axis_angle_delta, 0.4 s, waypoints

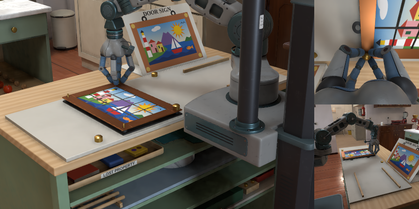R 660 59 849, 0 0 -100, 71 71 0, 20, tips 0 -20 156, 20 0 156, 0 19 156, -19 0 157. Base. Camera -838 1086 1493, 72 -58 -38, -64 -77 -2

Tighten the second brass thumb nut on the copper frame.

position: -0.1 0.0 0.1; rotation: 0.01 0.00 -1.00 56.7; gripper: 0.5; thumb: 0.0 0.6 -0.3; index: -1.2 0.0 -0.6; middle: 0.0 -1.2 -0.6; ring: 1.2 0.0 -0.6
